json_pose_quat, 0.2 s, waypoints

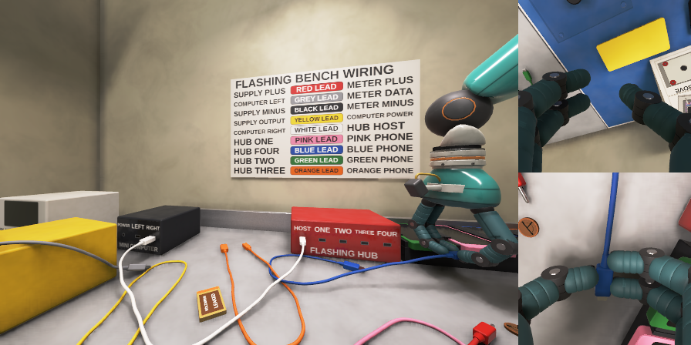R 301 -443 48, 0 0 -100, 96 -28 0, 7, tips 0 -13 129, 12 10 130, -12 11 130. L 336 437 234, 19 9 -98, -45 90 0, 24, tips 0 21 146, 12 -20 147, -12 -20 147. Base. Head -25 0. Camera 181 -36 187, 91 -42 0, -42 -91 0
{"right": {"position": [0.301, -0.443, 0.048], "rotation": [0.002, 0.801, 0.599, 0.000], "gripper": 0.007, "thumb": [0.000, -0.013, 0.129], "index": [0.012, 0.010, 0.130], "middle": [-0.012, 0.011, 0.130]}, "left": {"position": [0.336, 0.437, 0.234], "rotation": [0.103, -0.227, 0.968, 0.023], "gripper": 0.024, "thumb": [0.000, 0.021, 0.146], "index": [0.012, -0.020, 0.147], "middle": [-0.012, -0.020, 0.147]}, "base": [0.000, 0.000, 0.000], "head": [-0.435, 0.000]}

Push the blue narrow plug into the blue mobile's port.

{"right": {"position": [0.300, -0.444, 0.047], "rotation": [0.000, 0.802, 0.597, 0.001], "gripper": 0.000, "thumb": [0.000, -0.006, 0.125], "index": [0.012, 0.005, 0.128], "middle": [-0.012, 0.004, 0.127]}, "left": {"position": [0.336, 0.436, 0.235], "rotation": [0.100, -0.230, 0.968, 0.023], "thumb": [0.000, 0.020, 0.146], "index": [0.012, -0.020, 0.146]}, "base": [-0.002, -0.015, -0.060]}
